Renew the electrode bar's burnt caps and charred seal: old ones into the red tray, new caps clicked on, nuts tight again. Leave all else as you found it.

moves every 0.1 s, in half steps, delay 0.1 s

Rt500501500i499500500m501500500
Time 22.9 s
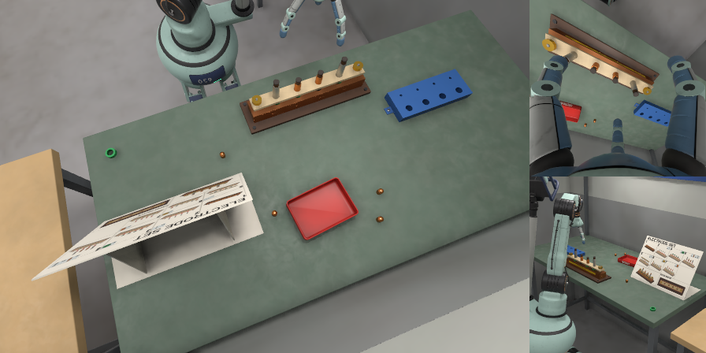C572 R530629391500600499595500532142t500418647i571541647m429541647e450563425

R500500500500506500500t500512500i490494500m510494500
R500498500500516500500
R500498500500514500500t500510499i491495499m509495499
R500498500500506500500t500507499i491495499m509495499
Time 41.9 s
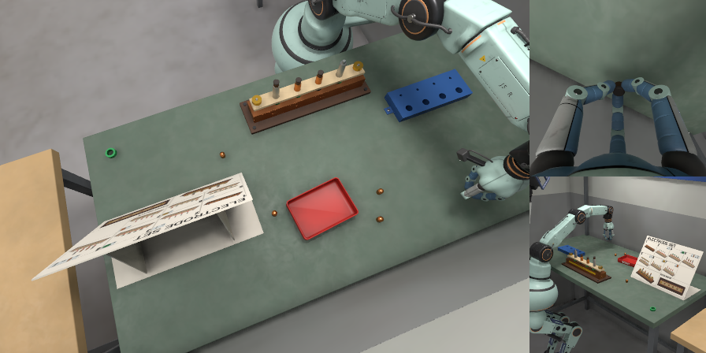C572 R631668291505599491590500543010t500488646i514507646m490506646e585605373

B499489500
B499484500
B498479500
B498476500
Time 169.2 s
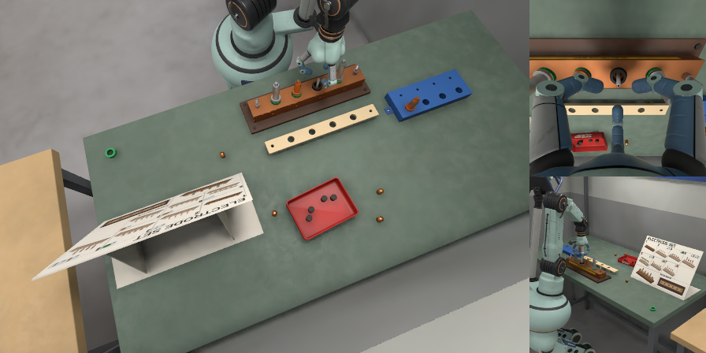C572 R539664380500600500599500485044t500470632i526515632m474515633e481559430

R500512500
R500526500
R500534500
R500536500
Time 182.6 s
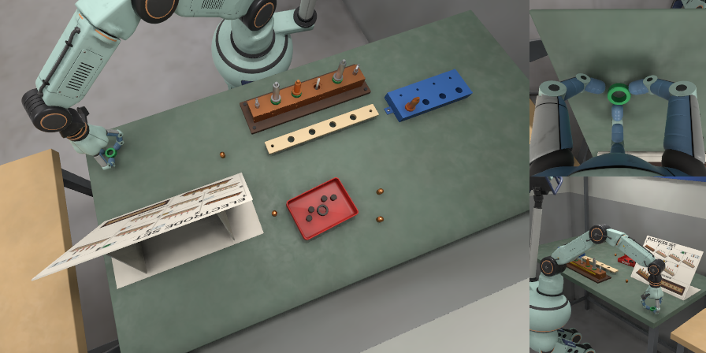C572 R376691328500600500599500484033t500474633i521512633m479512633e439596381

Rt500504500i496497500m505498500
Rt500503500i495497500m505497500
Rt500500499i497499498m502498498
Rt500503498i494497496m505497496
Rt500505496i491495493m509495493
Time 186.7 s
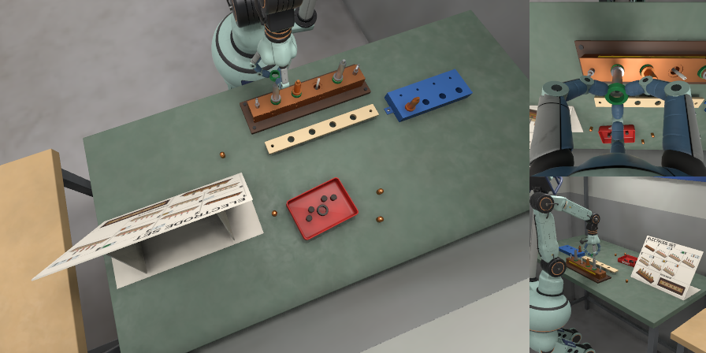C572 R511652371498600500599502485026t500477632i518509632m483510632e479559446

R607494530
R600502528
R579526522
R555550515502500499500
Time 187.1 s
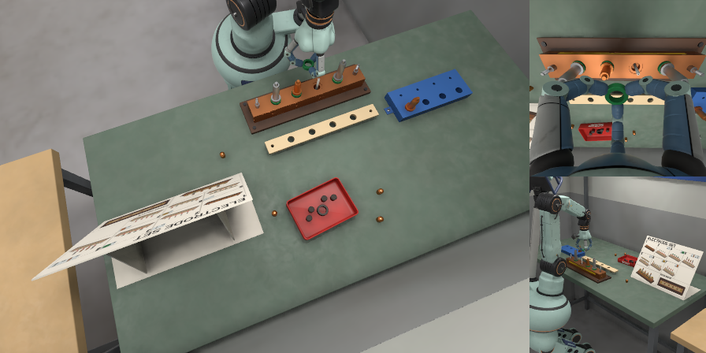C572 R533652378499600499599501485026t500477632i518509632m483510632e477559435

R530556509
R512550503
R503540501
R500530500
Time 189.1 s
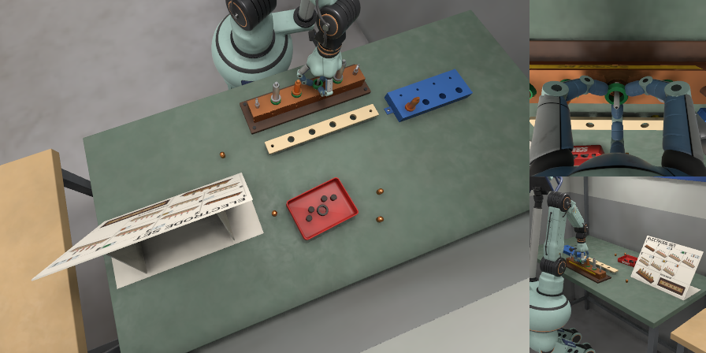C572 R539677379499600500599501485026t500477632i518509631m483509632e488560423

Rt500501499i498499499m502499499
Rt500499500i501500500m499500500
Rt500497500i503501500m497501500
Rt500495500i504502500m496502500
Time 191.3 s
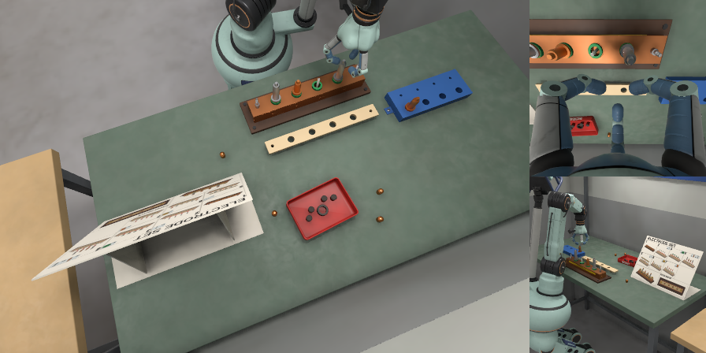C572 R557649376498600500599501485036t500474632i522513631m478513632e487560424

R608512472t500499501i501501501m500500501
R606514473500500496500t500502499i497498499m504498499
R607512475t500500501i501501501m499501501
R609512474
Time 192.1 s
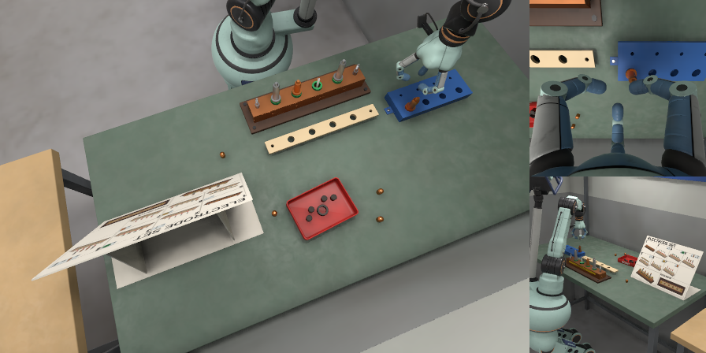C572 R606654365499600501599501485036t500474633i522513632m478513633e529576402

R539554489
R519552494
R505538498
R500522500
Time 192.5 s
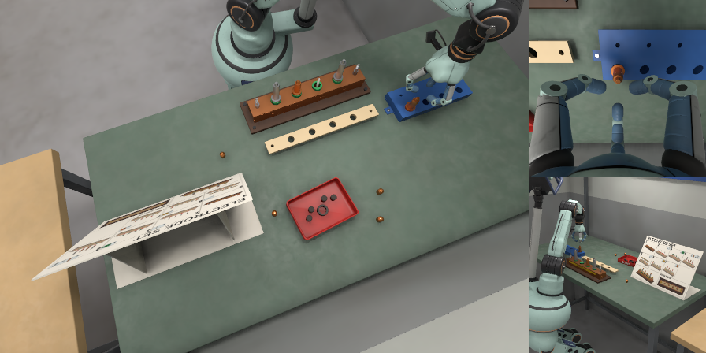C572 R611665363500600501599500485036t500474633i522513632m478513633e535581400

R500506500499500498500
hold
R500500500
R500504500
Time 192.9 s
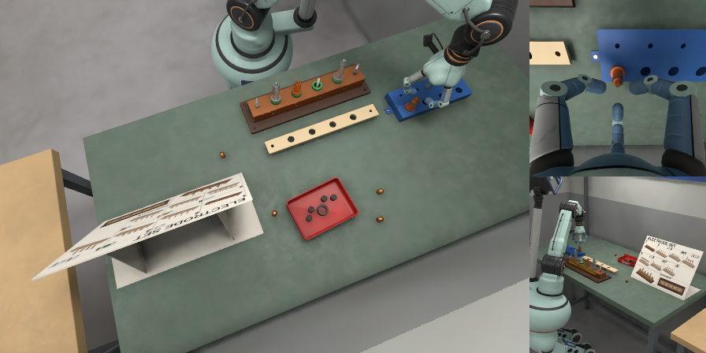C572 R611665363500600500599500485036t500474633i522513632m478513633e535581400

R500516500
R500528500
R497536499
R497540499
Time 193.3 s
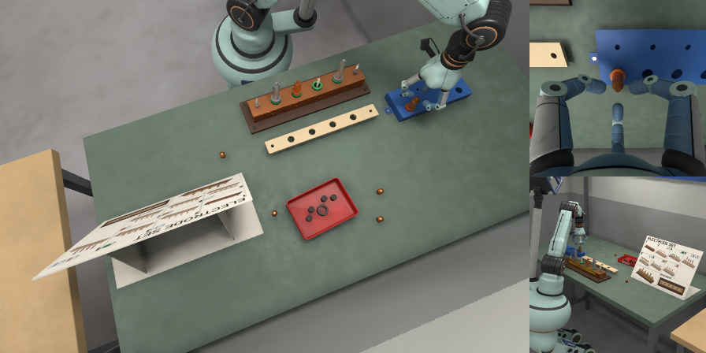C572 R611670363500600500599500485036t500474633i522513632m478513633e535582399

R500538500
R500532500
R500518500
hold
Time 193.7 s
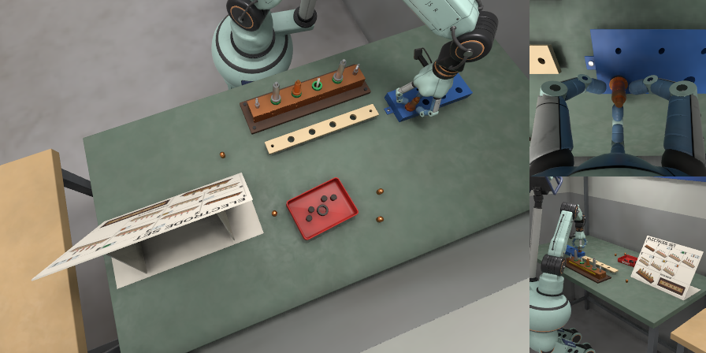C572 R611677363500600500599500485036t500474633i522513632m478513633e537584398

hold
Rt500506499i496497500m504497500
hold
Rt500505500i496497500m504497500
Rt500503500i496498500m505498500
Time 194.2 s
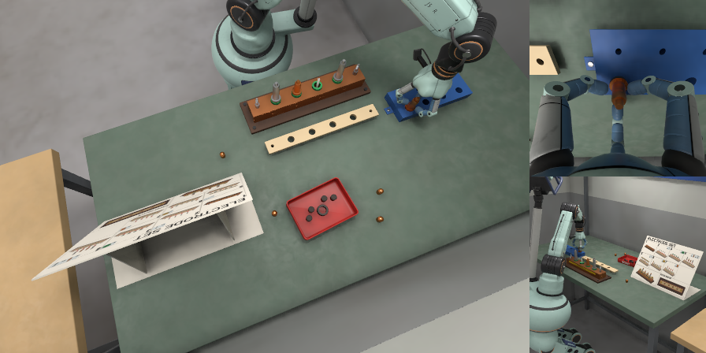C572 R611677363500600500599500485027t500479632i519511632m481511633e537583398

Rt500503500i496498500m505498500
Rt500503500i496498500m505498500
Rt500503500i496498500m505497500
Rt500504500i496498500m504497500
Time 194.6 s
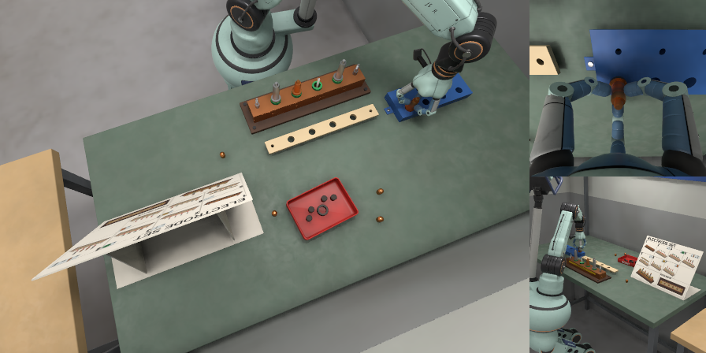C572 R611677363500600500599500485018t500482633i515509633m486508633e537583398

Rt500499500i499500500m501499500
Rt500502498i496498497m504498497
Rt500505496i492495494m508496494
Rt500507495i490494492m510494492
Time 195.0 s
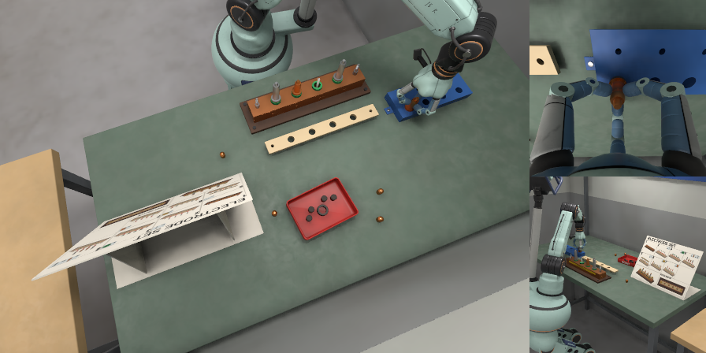C572 R611677363500600500599500485016t500483632i514508633m487507633e537583398

hold
Ri491495494m509495494
Rt500506497
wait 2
R500486500
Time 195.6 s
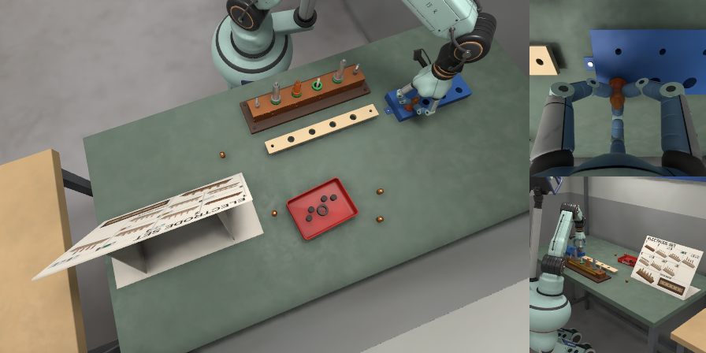C572 R611678363500600500599500485014t500484632i514508632m488507632e537584398

R500470500
R500462500
R498456501
R491450504
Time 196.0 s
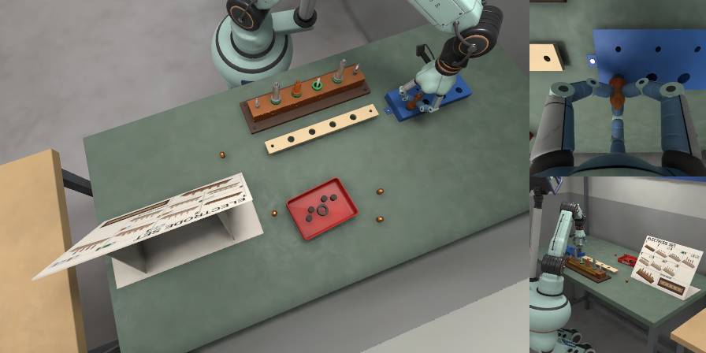C572 R611671363500600500599500485014t500484632i514508632m488507632e535582399

R478444505
R451448513
R425460518
R409466522
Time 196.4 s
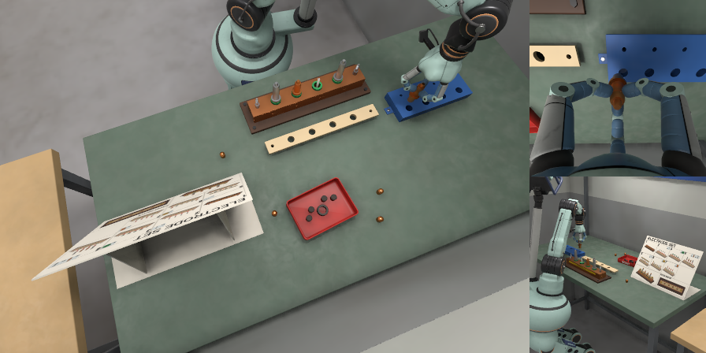C572 R603660365501600500599499485014t500484632i514508632m488507632e525574403

R402470525
R399472524
R399472524
R399472524
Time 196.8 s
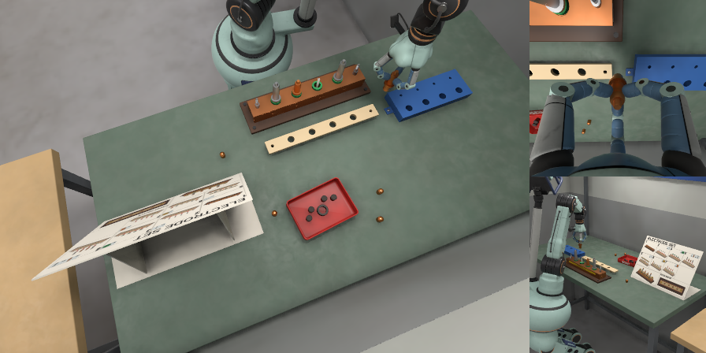C572 R581654370501600500599499485014t500484632i514508632m488507632e505564412

R401472524
R401472524
R399472524
R403474523
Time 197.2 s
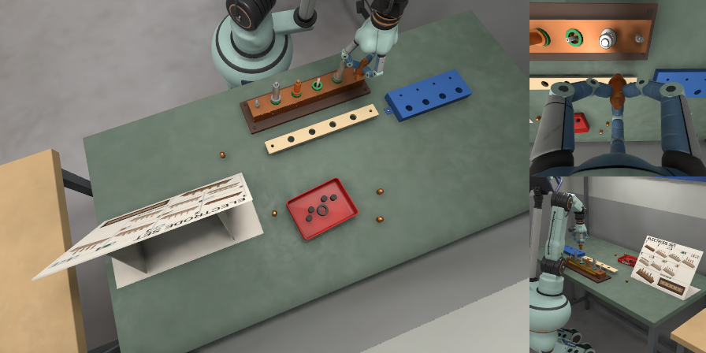C572 R562649374501600500599499485014t500484632i514508632m488507632e491560420

R409478522
R429496518
R449518513
R472532506
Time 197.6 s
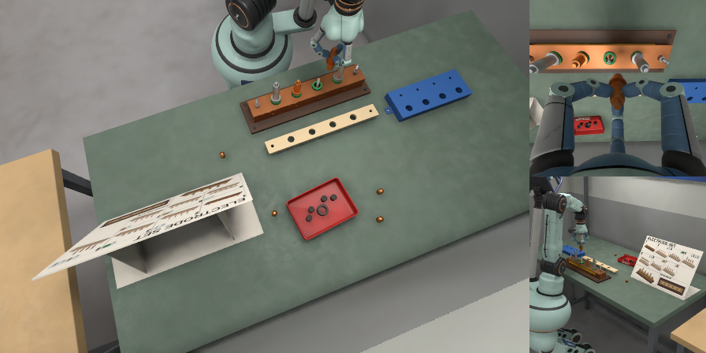C572 R542645379501600500599499485014t500484632i514508632m488507632e477559433

R489536500i491494493m509496494
R497536499500500500500
R500528500
R500514500
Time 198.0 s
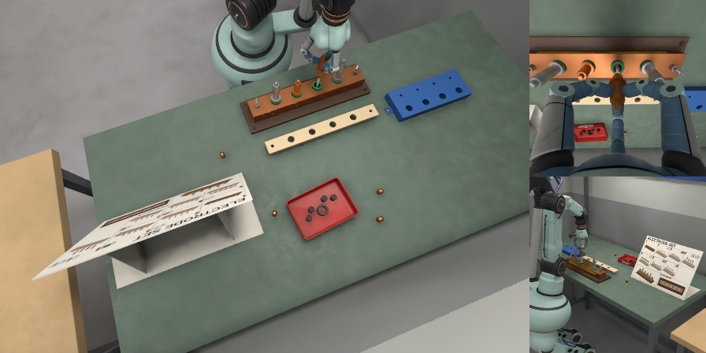C572 R539653380501600500599499485014t500484632i514507632m488507632e477559434

R500504500
hold
hold
R500500500499500503500
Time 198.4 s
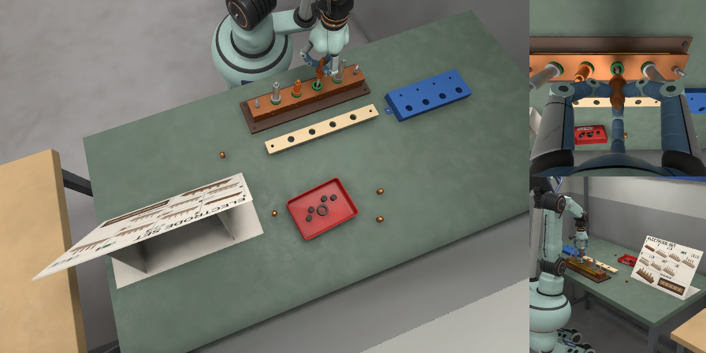C572 R539655380501600500599499485014t500484632i514507632m488507632e478559433

R502502499
R502504499499500503500
R501506502
R501508502
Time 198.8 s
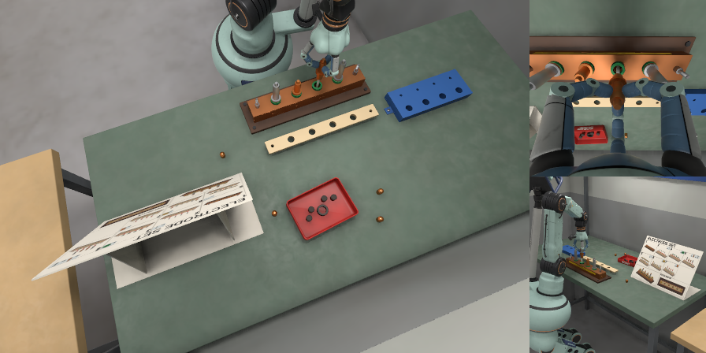C572 R539656380499600500599501485014t500484632i514507632m488507632e479559432

R500508500
R499508498
R500508500
hold
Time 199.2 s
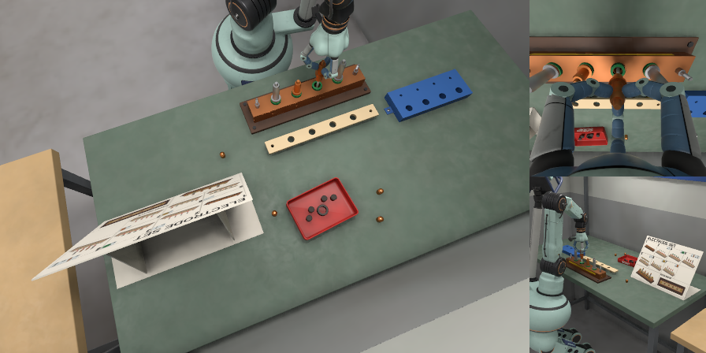C572 R539658379499600500599501485014t500484632i514507632m488507632e479559431

hold
hold
R500506500
R500514500
R500520500
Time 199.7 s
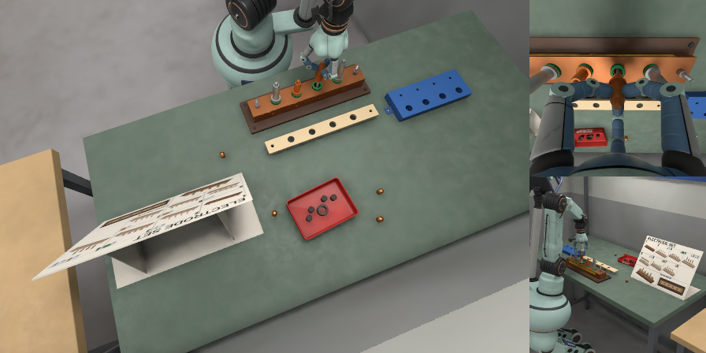C572 R539660380499600500599501485014t500484632i514507632m488507632e480559431

R500526500
R500528500
R500528500
R500528500
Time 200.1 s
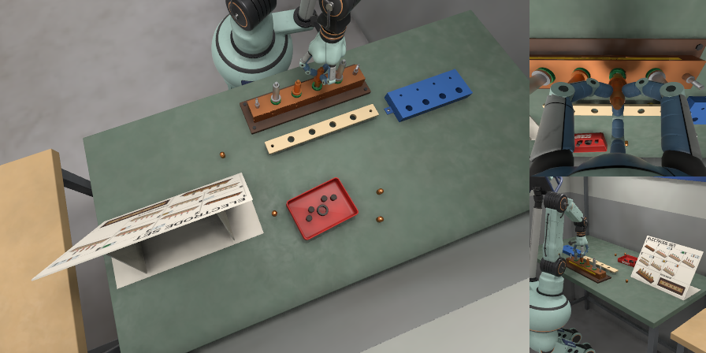C572 R539666380499600500599501485014t500484632i514507632m488507632e482559428

R500526500
R500518500
R500510500
R500504500
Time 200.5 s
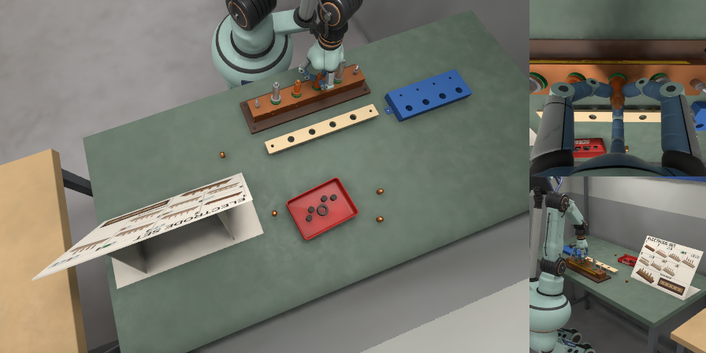C572 R539671380499600500599501485014t500484632i514507632m488507632e484559427

hold
Rm508495495
hold
R500502500t500505497i491494494
Rt500498504i498498502m501500503
Rt500479514i518510515m481511515
Rt500452518i537522518m460523518
Rt500445510i548529511m449529510
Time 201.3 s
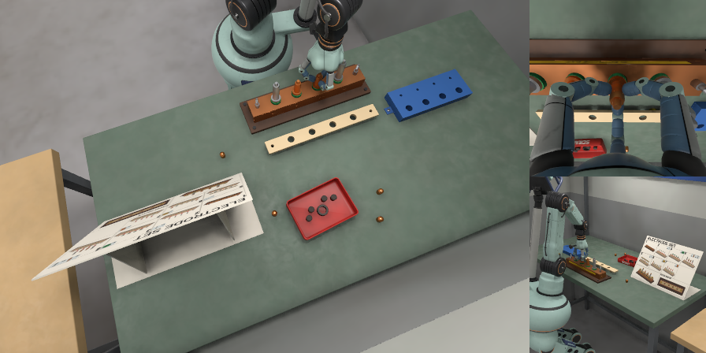C572 R539671380499600500599501485037t500471642i522512642m479513643e485559427

Rt500461500i537522501m461522500
Rt500479496m479512496
Rt500491498i512507497m489506497
hold
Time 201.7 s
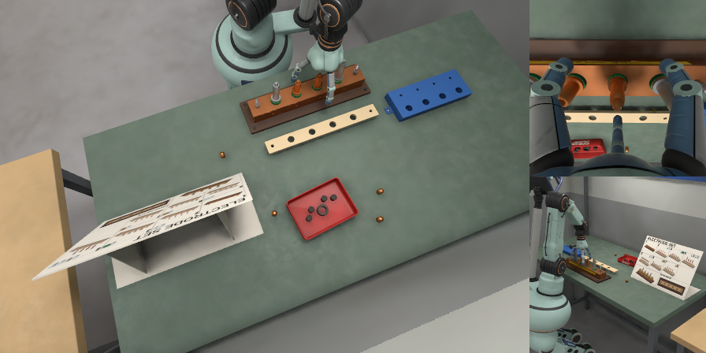C572 R539671380499600500599501485139t500421647i566538648m433538648e485559426

Rt500498500m497502499
R500496500t500505500i495497500m505497500
R500482500t500513500i489494500m510494500
R500462500m510495500
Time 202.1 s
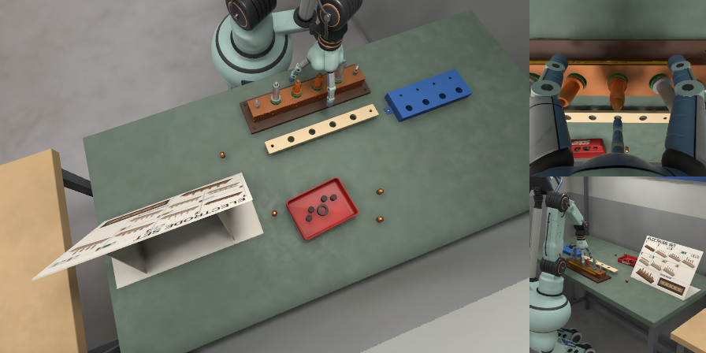C572 R539671380499600500599501485142t500419647i570540647m431540647e484559427

R500436496t500509499i492495499m509495499
R500418489t500506499i491495499m509495499
R502422475500508500500t500505500i491495500m509494500
R504442465500516500500t500505500i490494500m510494500
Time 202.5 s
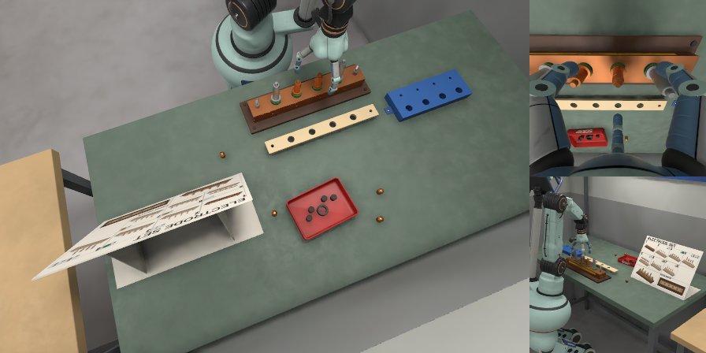C572 R539655378499600499599501484112t500435646i555532647m445532646e479559432

R504464465503524501500t500507500i489494500m511494500
R503478468503534501500t500508500i490494500m510494500
R503486468500538500500t500508500i496498500m504498500
R503490468500536500500t500508500i496498500m504498500
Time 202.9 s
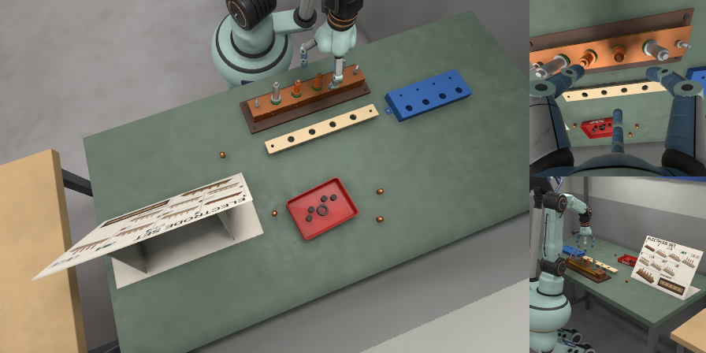C572 R540648370499600501593501463088t500443647i543525647m457525647e483559429

R504494463500536500500t500508500i496498500m503498500
R505496461497536499500t500508500m503498500
R504498459497538499500t500501500i494496499m507496499
R503502462500536500500t500503500i499499500m501500500
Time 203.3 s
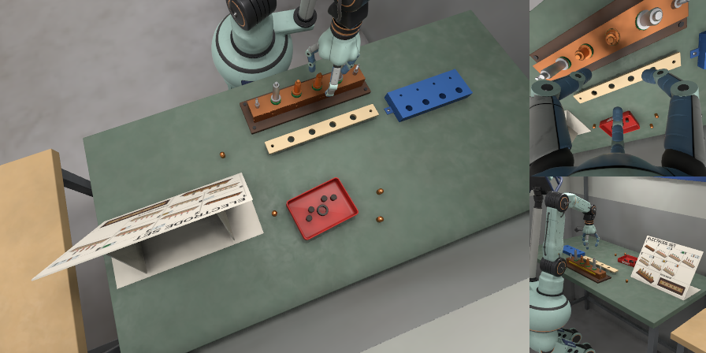C572 R541646362500600500579500439076t500453647i539523647m460523647e487559425

R503506462500536500500t500504500i495497500m505497500
R504508463500538500500t500503500i502501500m498501500
R503510468500536500500m498501500
R503512468497536499500
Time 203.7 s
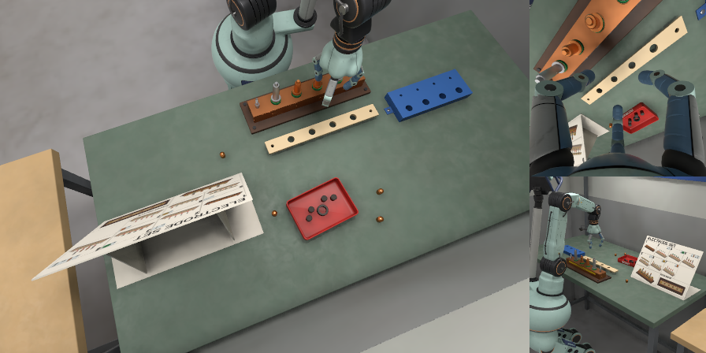C572 R542647355500600501562501421069t500456647i536521647m464521646e490560421

R502518471497536499500
R502528471500532500500
R503556468500518500500
R504582470
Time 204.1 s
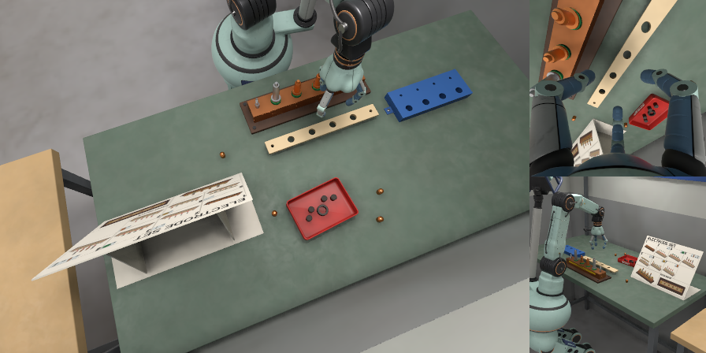C572 R543653347500600500537500407073t500455647i539522646m461522646e496562413

R501588482
R500580496
R500562500
R500540500
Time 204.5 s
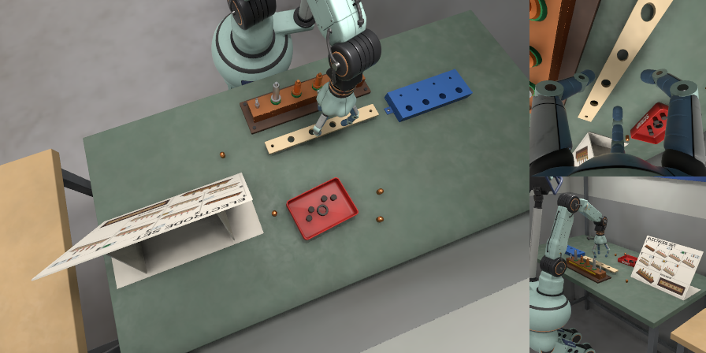C572 R543670344500600501537500407073t500455647i539522646m461522646e500565407

R500518500
R499506503500502500500
hold
hold
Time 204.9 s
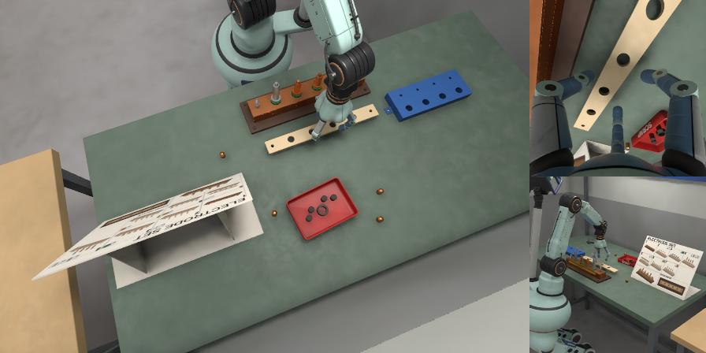C572 R543675344500600500536500407073t500455647i539522646m461522646e501566405

R499510498
R499522498
R499528498
R499530498
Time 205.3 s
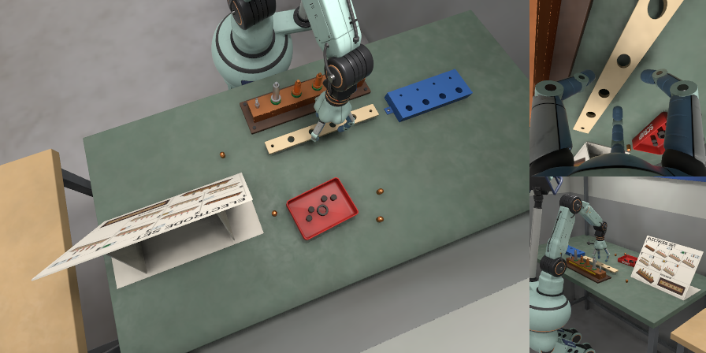C572 R543678344500600500536500407073t500455647i539522646m461522646e502567403

R500528500
R500524500
R500514500
hold
